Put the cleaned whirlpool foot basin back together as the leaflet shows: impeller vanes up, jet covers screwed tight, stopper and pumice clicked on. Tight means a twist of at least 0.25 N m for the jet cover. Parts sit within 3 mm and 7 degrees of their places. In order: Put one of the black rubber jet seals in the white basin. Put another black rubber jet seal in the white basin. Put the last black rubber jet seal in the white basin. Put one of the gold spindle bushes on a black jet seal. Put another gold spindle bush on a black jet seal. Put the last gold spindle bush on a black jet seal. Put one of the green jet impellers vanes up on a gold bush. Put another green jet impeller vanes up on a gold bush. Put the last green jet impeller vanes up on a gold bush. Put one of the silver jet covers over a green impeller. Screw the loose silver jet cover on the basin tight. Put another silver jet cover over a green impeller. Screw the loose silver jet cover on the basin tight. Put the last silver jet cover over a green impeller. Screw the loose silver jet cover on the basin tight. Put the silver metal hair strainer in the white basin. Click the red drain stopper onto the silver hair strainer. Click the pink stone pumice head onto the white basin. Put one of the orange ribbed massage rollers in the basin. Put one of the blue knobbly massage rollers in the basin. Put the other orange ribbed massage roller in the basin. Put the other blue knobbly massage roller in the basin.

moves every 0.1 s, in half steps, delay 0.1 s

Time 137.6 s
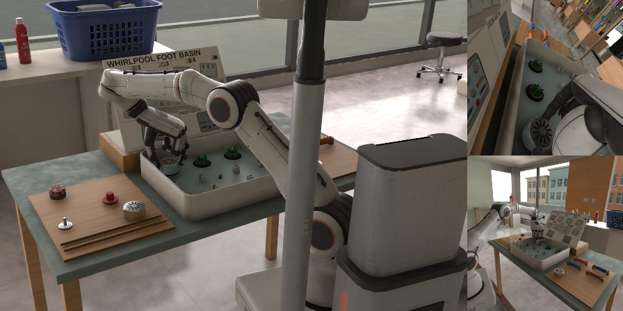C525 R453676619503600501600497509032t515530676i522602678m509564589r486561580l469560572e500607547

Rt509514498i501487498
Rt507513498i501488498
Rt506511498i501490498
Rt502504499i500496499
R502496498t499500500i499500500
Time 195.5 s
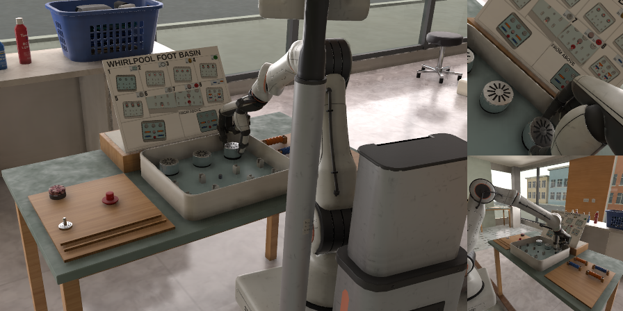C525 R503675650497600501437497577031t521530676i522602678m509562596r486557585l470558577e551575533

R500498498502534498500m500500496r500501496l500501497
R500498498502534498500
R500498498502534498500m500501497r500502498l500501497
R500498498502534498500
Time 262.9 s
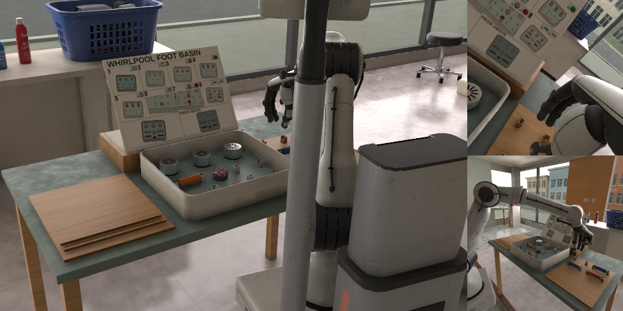C525 R544660672498600502447497585040t521536677i534597678m509598678r486557594l470555585e559578541

R575512573
R575516573
R573526571
R565536566
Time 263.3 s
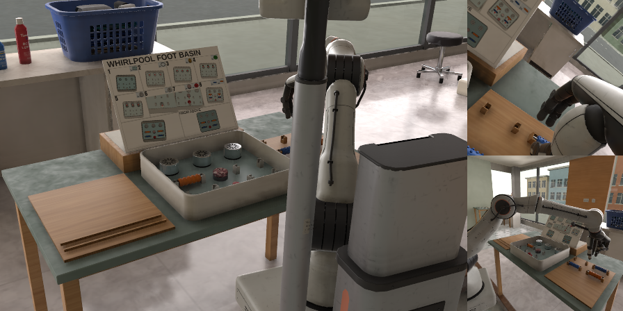C525 R560663688498600502447497585040t521536677i534597678m509598678r486557594l470555585e566589558

R547546547
R524546524
R509532509502502500500
R500516500
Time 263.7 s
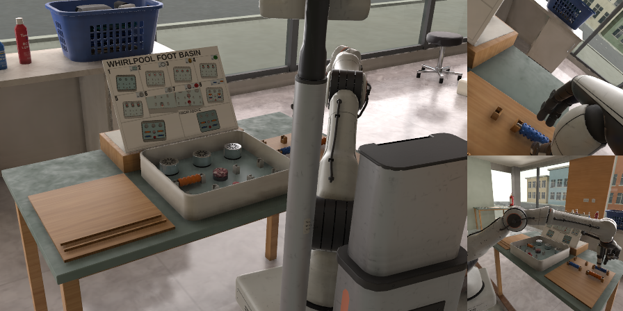C525 R569674698498600502447497585040t521536677i534597678m509598678r486557594l470555585e572602570

hold
R498500498
R498498498502500500500
hold
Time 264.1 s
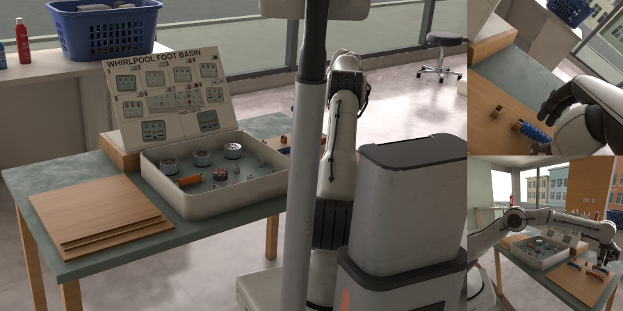C525 R569675698498600502447497585040t521536677i534597678m509598678r486557594l470555585e571602570

hold
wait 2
R498496496
R496496496
hold
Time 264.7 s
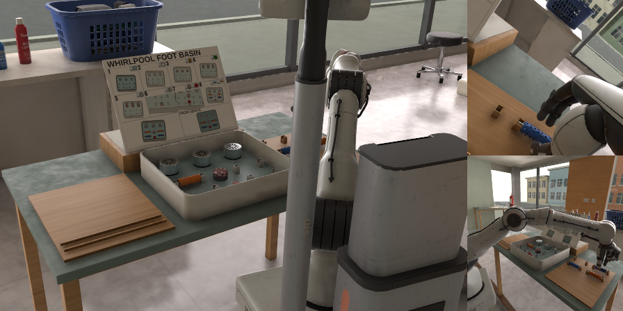C525 R569675697498600503447496585040t521536677i534597678m509598678r486557594l470555585e571601569

hold
hold
R500504502
R500510506500498500500
R500516504
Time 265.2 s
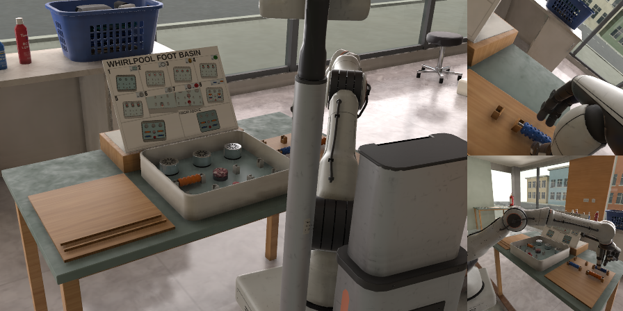C525 R569676698498600503447497585040t521536677i534597678m509598678r486557594l470555585e571603570

R500520500
R500520498
R500518498
R500512498
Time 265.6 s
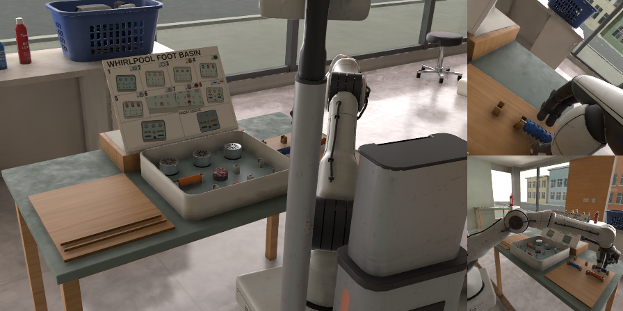C525 R569681699498600502447497585040t521536677i534597678m509598678r486557594l470555585e572604571

Rt500503500i500498500m500498500
R498498498t500509500i500492500m500492500
R498500498t500512500i500488500m500489500
Rt500511500i500488500m500488500
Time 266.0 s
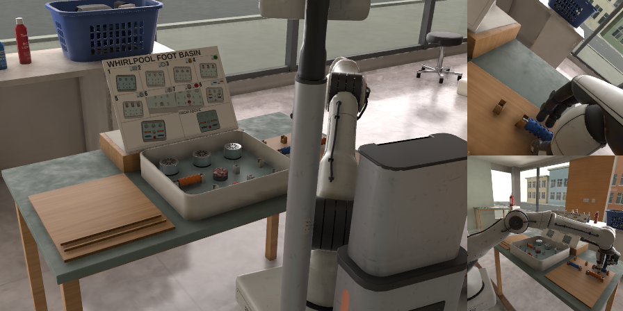C525 R569682699498600502447497585029t521542677i534592678m509592678r486557594l470555585e572604571

R500498498t500502499i500499499m500500499l500500499
Rt501506497i499499498m500500498r500500497l500501497
Rt501511496i498497498m499498498r500500496l501501496
R500490498t501511497i499495499m499496499r500500496l501501496
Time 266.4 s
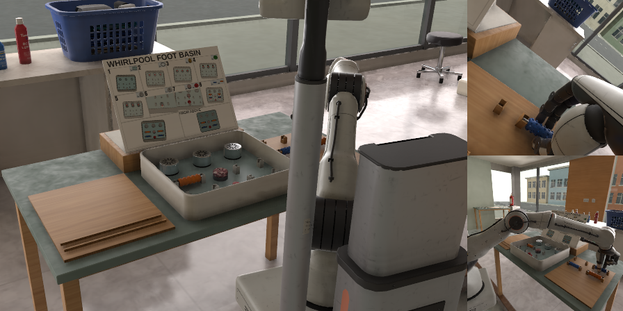C525 R569682699498600502447497585023t521546676i534589678m509590677r486557592l470556583e572604571

R500484498m500495499r500500496l501501496
R500476498i499494498r500500496l501501497
R500472498i499493498m500494498r500501496l500501497
R500466498r500501496l500501497
